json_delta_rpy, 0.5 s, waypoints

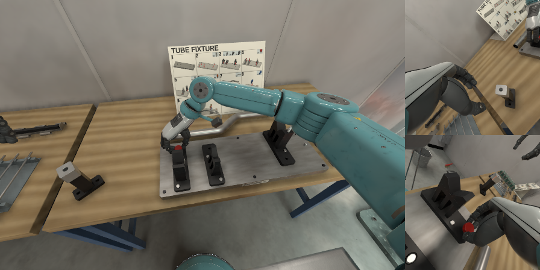R 483 15 915, 2 -2 -100, -21 98 -2, 20, tips 14 30 124, 22 65 125, 4 63 124. L 396 360 1098, 0 0 -100, -98 17 0, 47, tips 15 -16 125, 24 -77 126, 6 -78 125. Base. Camera 154 -14 1338, 66 -11 -75, -17 -99 0

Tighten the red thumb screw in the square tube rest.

{"right": {"position": {"x": -1.3, "y": 0.5, "z": 0.0}, "rotation": {"roll": 1.0, "pitch": -0.1, "yaw": -51.9}, "grip": 0.05, "thumb": {"thumb_x": 2.9, "thumb_y": 16.5, "thumb_z": -5.0}, "index": {"index_x": -1.9, "index_y": -12.0, "index_z": -4.0}, "middle": {"middle_x": 0.0, "middle_y": -3.7, "middle_z": -1.2}}, "left": {"position": {"x": 0.0, "y": 0.3, "z": 0.0}, "rotation": {"roll": 0.1, "pitch": 0.0, "yaw": 0.0}, "thumb": {"thumb_x": 0.2, "thumb_y": 0.8, "thumb_z": 0.0}, "index": {"index_x": 0.0, "index_y": -0.1, "index_z": 0.0}, "middle": {"middle_x": 0.0, "middle_y": -0.1, "middle_z": 0.0}}, "base": {"forward": 0.0, "left": -0.2, "turn_left": 0.0}}
